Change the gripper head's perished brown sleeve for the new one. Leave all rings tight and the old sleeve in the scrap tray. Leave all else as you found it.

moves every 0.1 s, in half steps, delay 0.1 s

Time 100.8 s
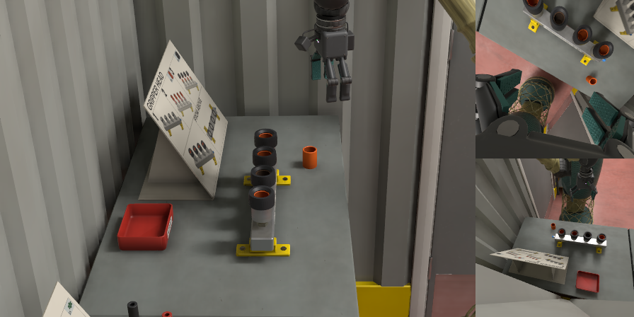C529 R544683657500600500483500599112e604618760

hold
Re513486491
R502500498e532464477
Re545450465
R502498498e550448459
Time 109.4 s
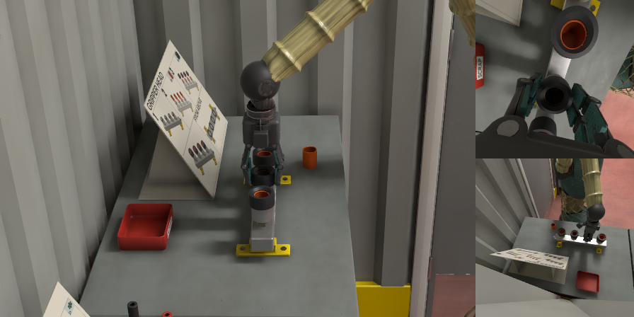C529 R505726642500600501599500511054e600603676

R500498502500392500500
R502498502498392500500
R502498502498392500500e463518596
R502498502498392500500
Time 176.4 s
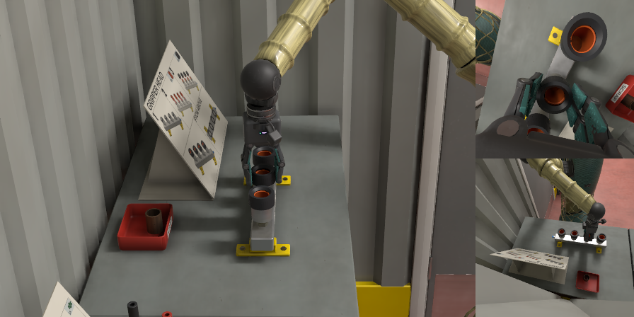C529 R505726641500600500401500515054e574625730

R504500500500610498500
R504500500500610498500e533454446
R504500498498610498500
R504500500498610498500e533458440
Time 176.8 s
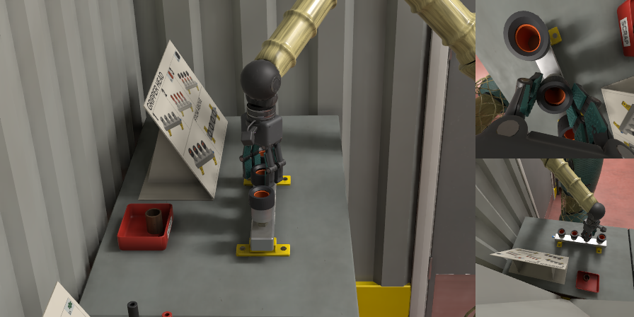C529 R505726641499600500444500583054e582615717

R504500498498610498500
R504500498498610498500e536466432
R504500498498610500500
R504500498498610500500e538472426
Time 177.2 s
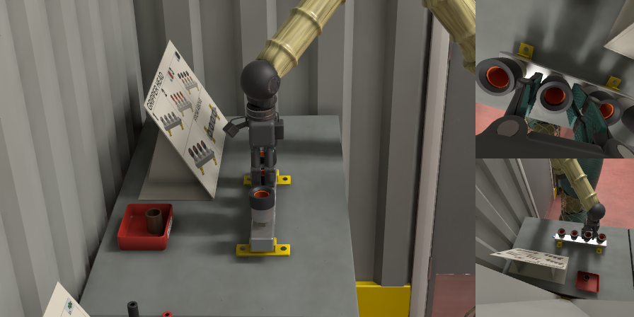C529 R505726642500600501523500597054e589607702

R504500498498610500500
R504500498498610500500
R504502498500610500500e536486416
R504502496500610500500
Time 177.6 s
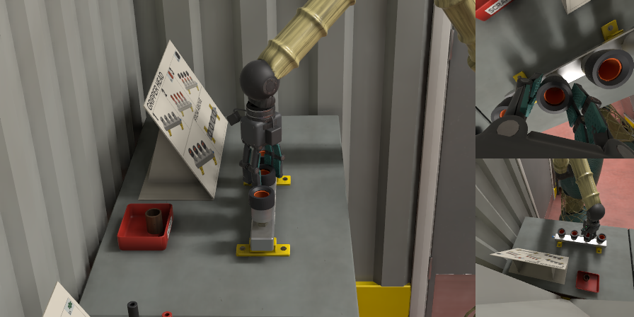C529 R505726642500600500588500548054e597603684

R504502496500610500500
R504502496500610500500
R504502496500610500500e531508407
R502502496500606498500
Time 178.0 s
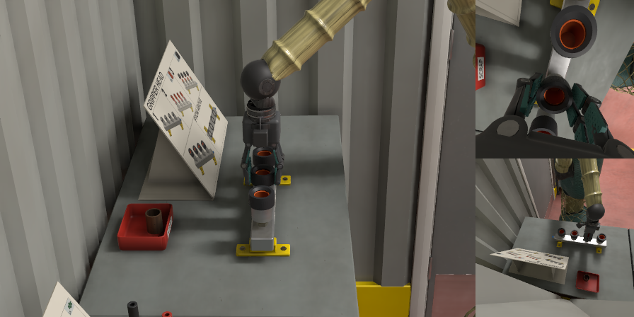C529 R505726642500600500595500468054e604603665

R502502496500588498500
R502502496500566498500
R502502498500538498500
hold
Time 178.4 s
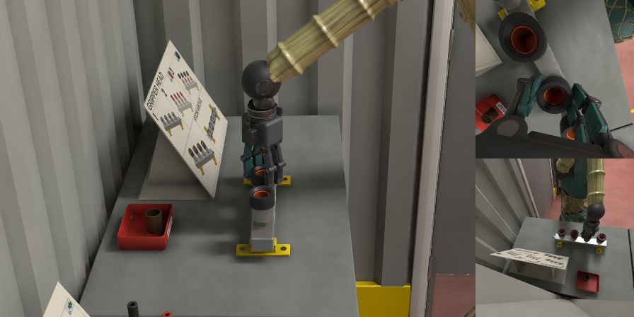C529 R505726642500600500561500421054e608606652

hold
R500500500500500500500
hold
hold
hold
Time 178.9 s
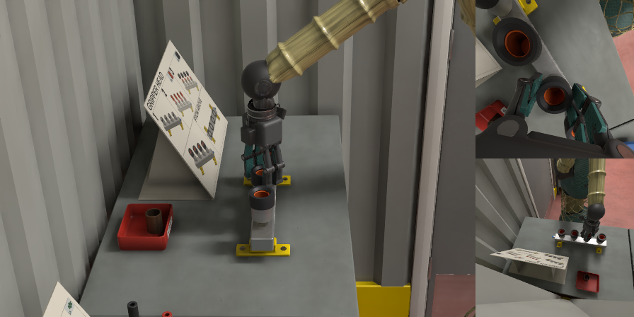C529 R505726642500600500559500419054e608606652

R502500498500480500510
R502502496500454500500
R502502496500426500500
R500498498500404500500e474484583
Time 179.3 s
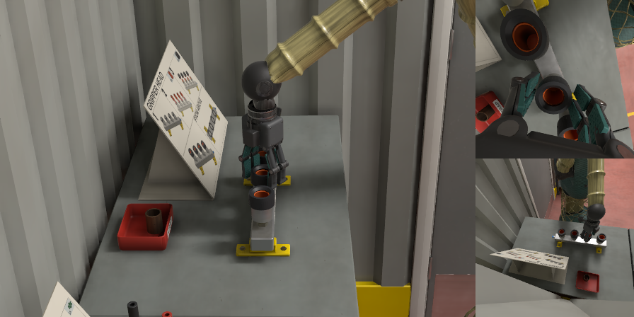C529 R505726642500600500582500442065e606605658

R500498500500392500500
R500498502500392500500
R500500500500392500500e465498592
R500500498500392500500
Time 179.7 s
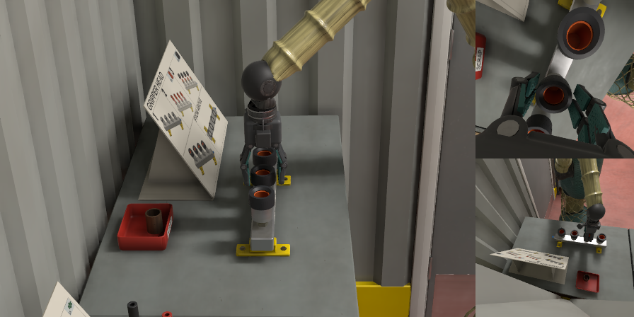C529 R505726641500600500598500521065e599603678

R500500500500392500500e463510592
R500498500500392500500
R500498500500392500500
R500498500500392500500e464526584
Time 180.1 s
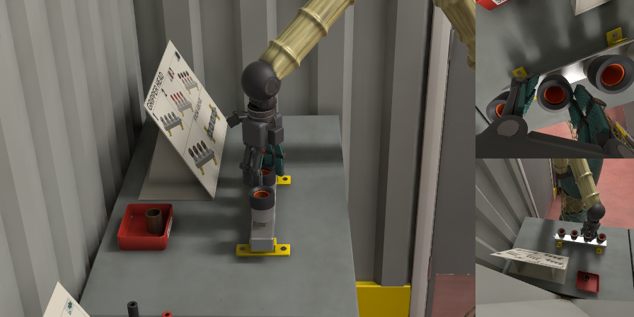C529 R505726641500600500550500586065e592605697

R500500500500392500500
R500500500500394500500e462534578
R502500498500392500500
R502500498500392500500e462542570
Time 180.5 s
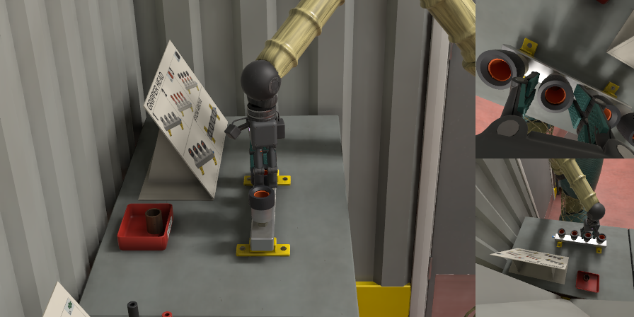C529 R505726641500600500470500596065e583613714

R500500500500392500500
R500500500500392500500
R500500500500392500500e467548556
R502500498500392500500
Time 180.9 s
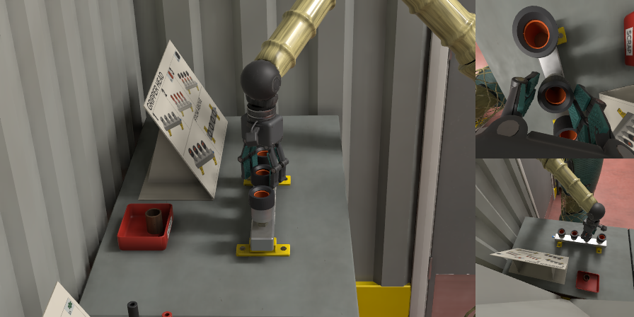C529 R505726641500600500410500543065e576623727

R500500500500392500500
R500502500500392500500e470548542
R502500498500392500500
R500500500500396500500
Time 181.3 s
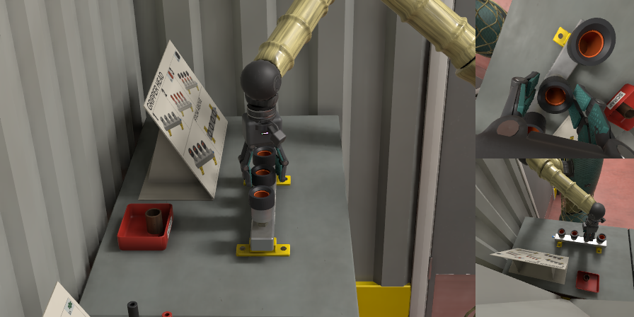C529 R505726641500600500407500462065e570633736

R500500498500414500500e481538525
R502500498500438500460
R500500500500484500460
R502500498500532500460
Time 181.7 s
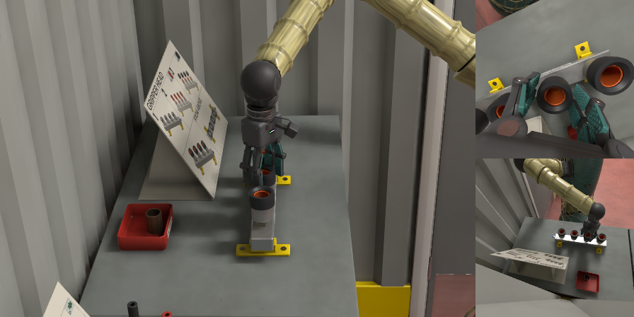C529 R505726641500600500432500427055e567638740

R502500498500574500490e513474483
R502500498500600500490
R502500500500608500490
R502500500500610500500e528454463
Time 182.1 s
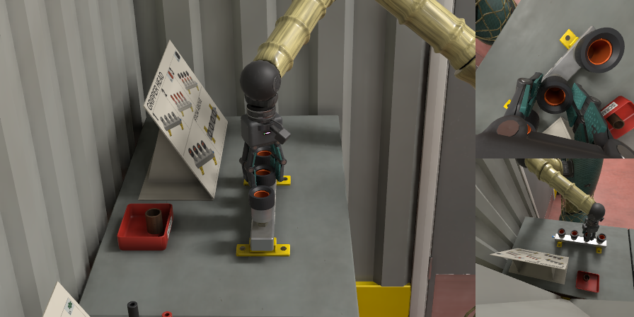C529 R505726641500600500401500484054e571630734

R502500500500612500500
R502500500500612500500e530452456
R504500500500610500500
R504500500500610498500e533454444
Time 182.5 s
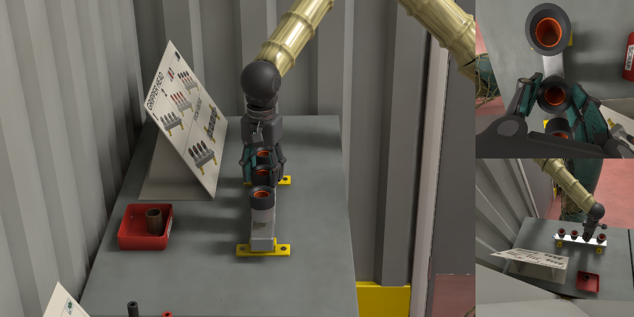C529 R505726641499600499421500562054e577620725

R504500500500612498500
R504500498500612498500e533458434
R504500498500610498500
R504502498500610498500
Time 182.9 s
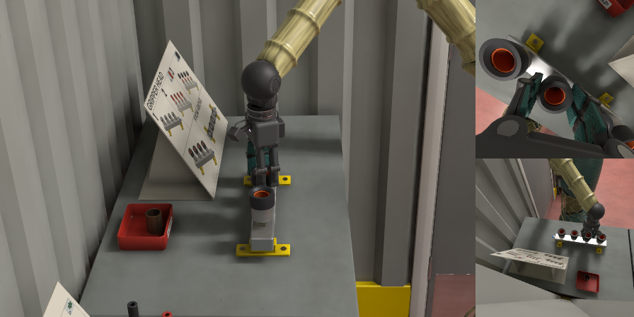C529 R505726642499600500492500600054e585611711

R504502498500606498500e534470426
R504502498500602498500
R504502498500594498500
R504502498500586498500e527484433
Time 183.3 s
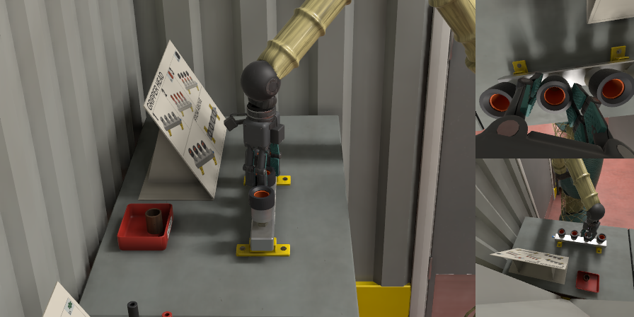C529 R505726642500600500563500578054e593605695

R504502498500580500500
R504502498500578500500
R504502498500576500500e523494439
R504502496500576500500
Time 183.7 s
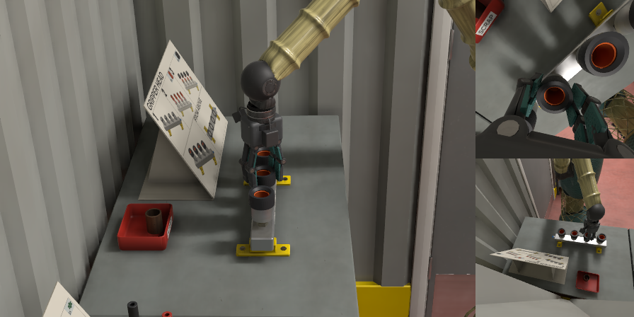C529 R505726642500600500595500530054e598603682

R504502496500576500500
R504502496500576500500
R504502496500576500500e519504439
R504502496500576498500
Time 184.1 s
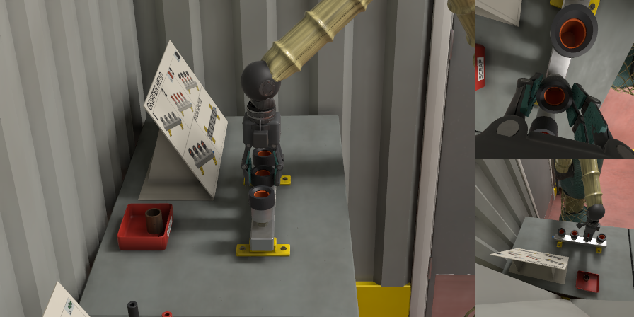C529 R505726642500600500597500475054e603603669

R504502498500576498500
R502502496500574498500
R502504496500566498500
R502504496500554498500
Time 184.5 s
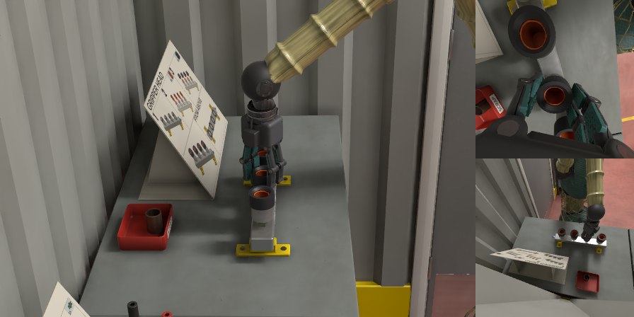C529 R505726642500600500570500429054e607605655

R502502496500534498500
hold
hold
R500500500500500500500
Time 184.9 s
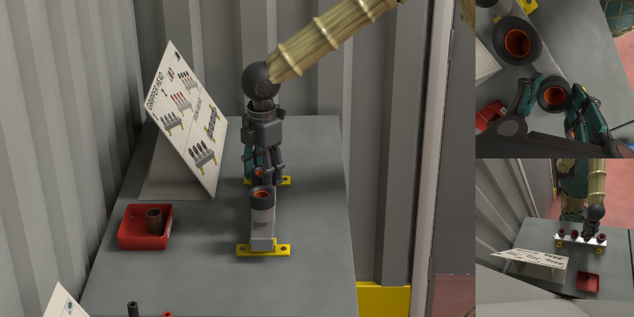C529 R505726642500600501560501420054e608606651

hold
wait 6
R500500500500500500516
hold
hold
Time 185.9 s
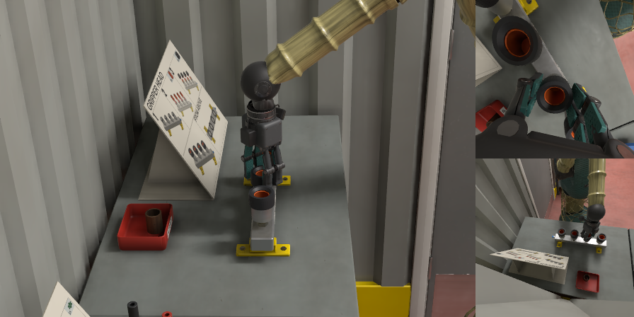C529 R505726642500600501560500420060e608606652

hold
hold
R502492500
R502484498500502500530
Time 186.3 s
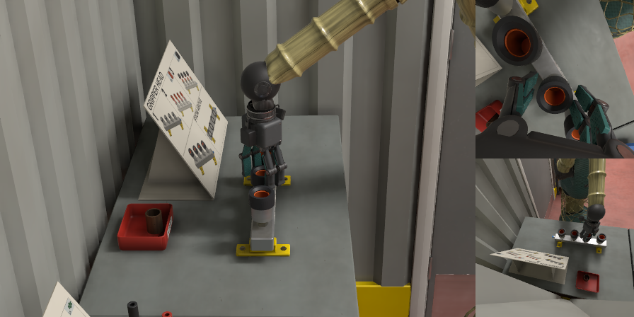C529 R505726642500600501560501420070e608606652

R502464498
R502442498
R516426499
R538418496
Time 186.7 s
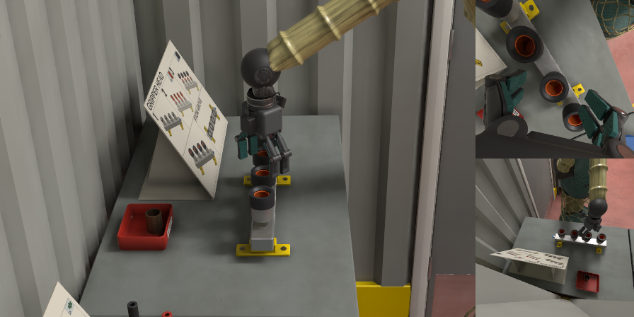C529 R506715642500600501559501419100e614603652

R564428493
R587448492e583456530
R591466491e576458544
R580474494e571470528
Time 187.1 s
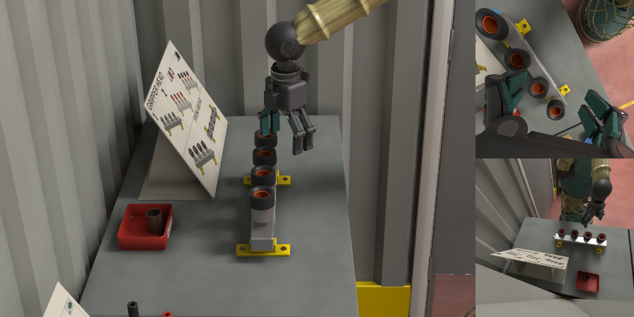C529 R523702640499600500559501419100e632594657

R562482495e553480515
R540488494e531486518
R520496497e511492517
R506500500e501498510
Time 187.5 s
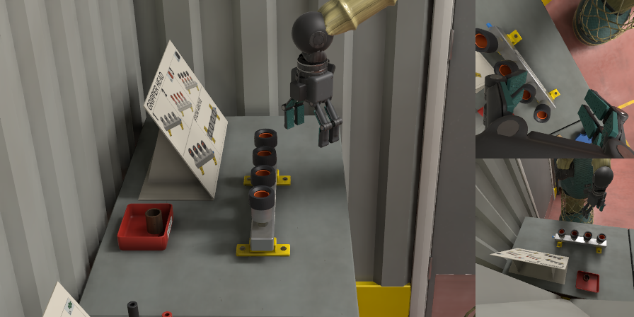C529 R533699639499600501559501419100e640591660

Re498500504
hold
hold
R496500502500494500500
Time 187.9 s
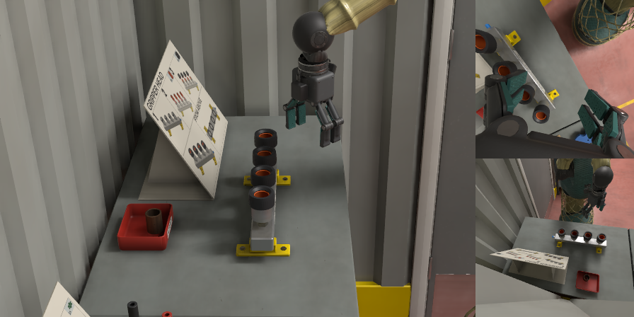C529 R533699639500600501559500419100e640591661

R488500501500486500500
R476500501500470500500
R462500502500452500500
R444498505500432500500
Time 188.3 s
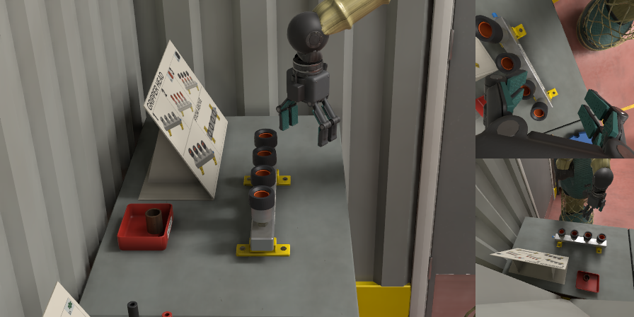C529 R527699640500600501576501435100e633591667

R432500506500416500500e412508582
R427504508500410500500e407514589
R432508506500408500470
R444518505500406500500
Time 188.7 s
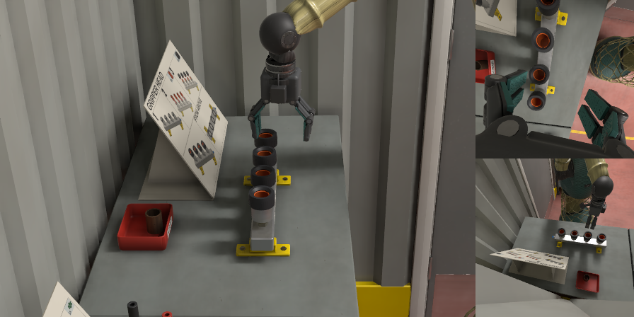C529 R512700641500600501600500496099e614594684

R456532504500404502500
R470546502498406502500e430534574
R484558501498408500500e434536573
R494562502500416500500e443534561
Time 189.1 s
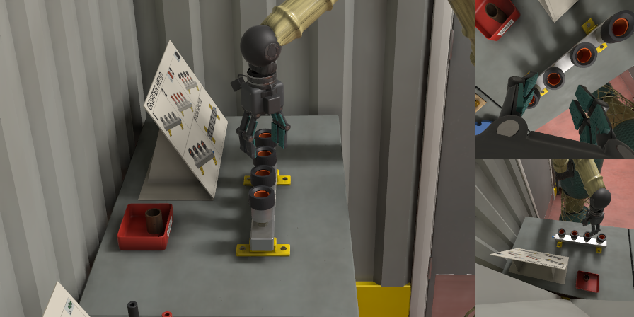C529 R505710642500600500577500564070e598602699

R498556500500428502500e453530548
R502548498500452502500e466524528
R502546498
R500540498
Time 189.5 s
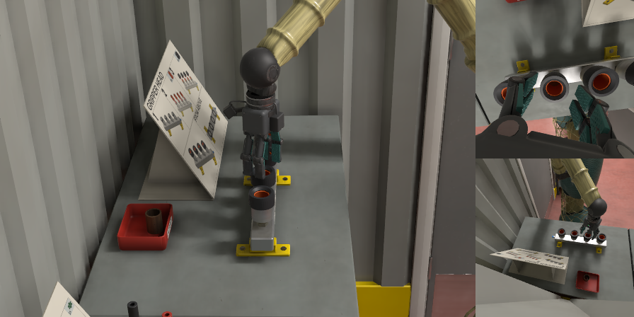C529 R505721642500600500549500587070e590607706

R500532500500500500460
R502518500500500500460
R502508500500500500460
R500500500500500500460
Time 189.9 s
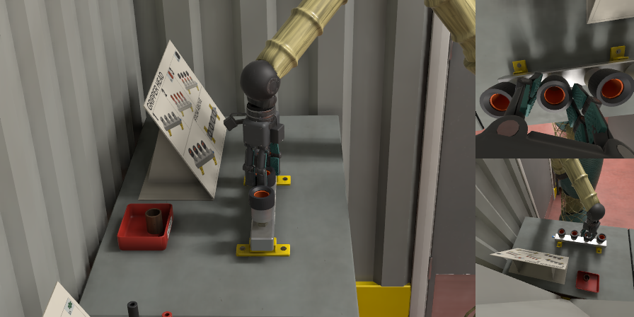C529 R505726642500600500549500587055e588608705

R500500500500500500490
R500500500500500500490
R500500500500500500490
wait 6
R500500500500514500500
R500500500500530500500
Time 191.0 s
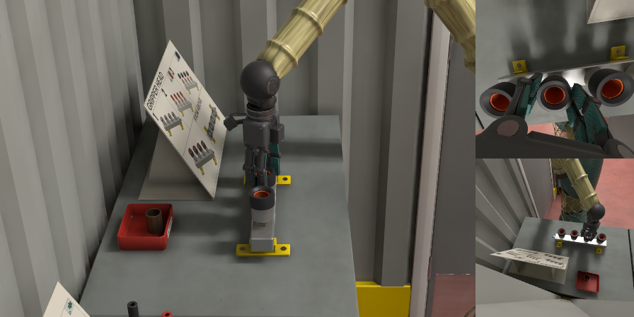C529 R505726642500600500551500586055e588608704

R502500498500548500500
R502500498500492500500
hold
hold
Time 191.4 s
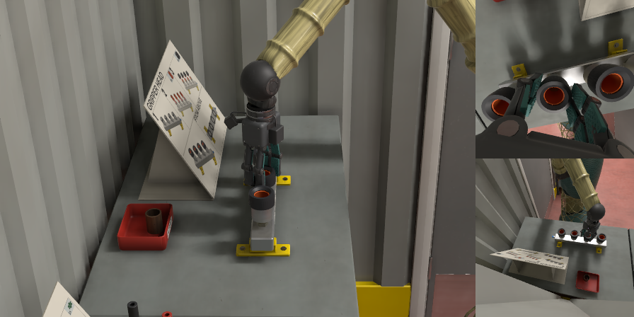C529 R505726642500600501553500585054e589607702

hold
hold
R500500498500500500500
hold
hold
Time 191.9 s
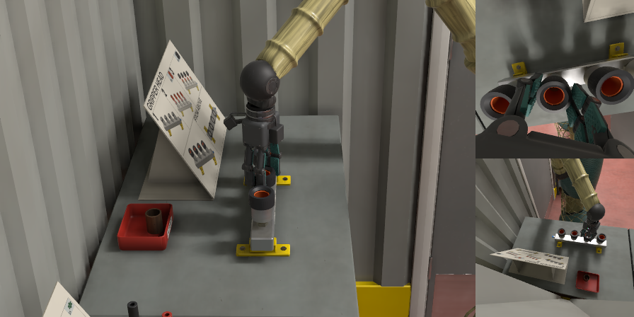C529 R505726642500600501553500585054e589607703

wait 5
R500500500500500500516
hold
hold
hold
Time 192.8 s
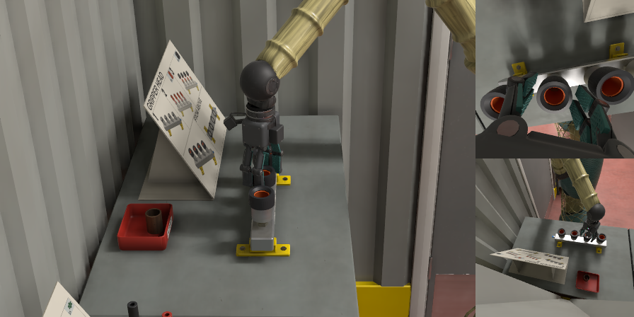C529 R504726642500600501553500585070e589607703

R500498498
R500490498
R502478498500500500530
R502454500
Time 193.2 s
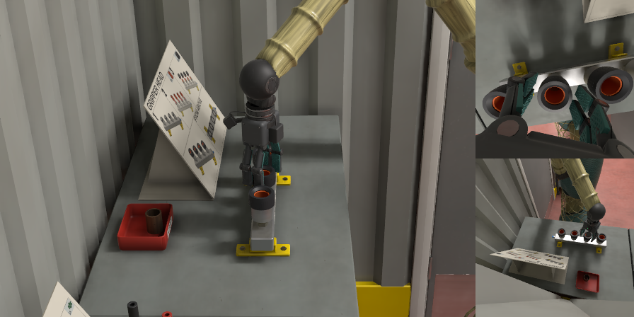C529 R504724642500600500553500585070e590607703

R504434500
R522420497e539474518
R546418494
R572434494
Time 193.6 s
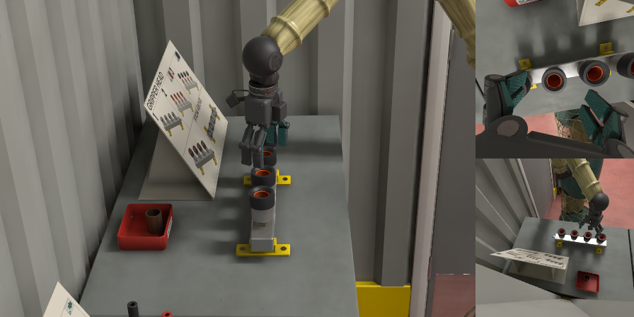C529 R509708641500600500553500585100e598601706

R591456491
R589470491e565468519
R577476492
R554484497
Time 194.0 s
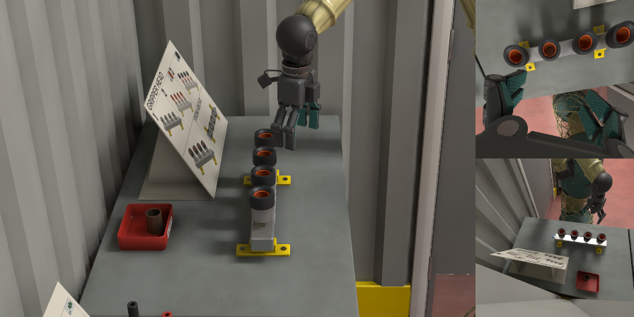C529 R527700640499600500553500585100e613594709

R534490496
R514496497
R504500498
hold
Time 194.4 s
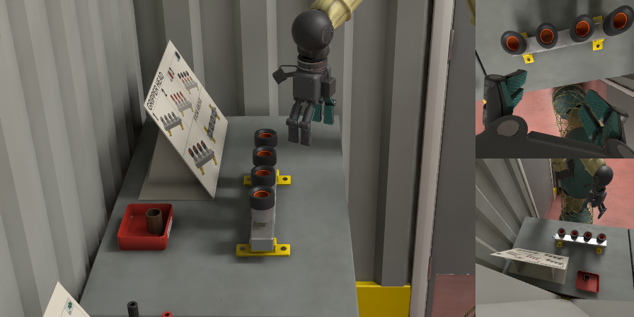C529 R532699639500600500553500585100e616592710

hold
hold
hold
hold
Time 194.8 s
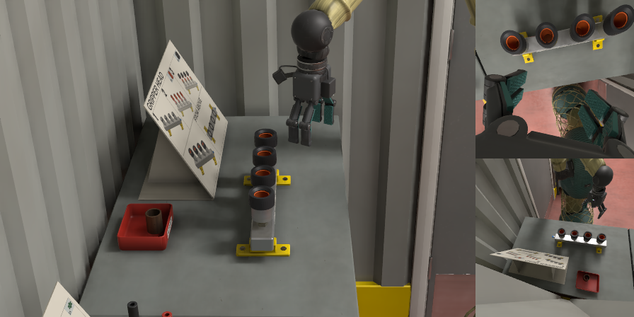C529 R532699639500600500553500585100e616592710

hold
hold
hold
hold
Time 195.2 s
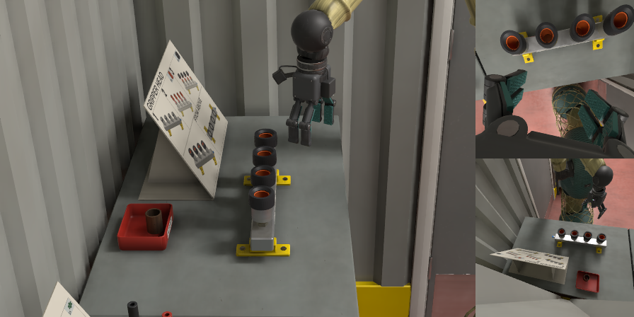C529 R532699639500600500553500585100e616592710

done
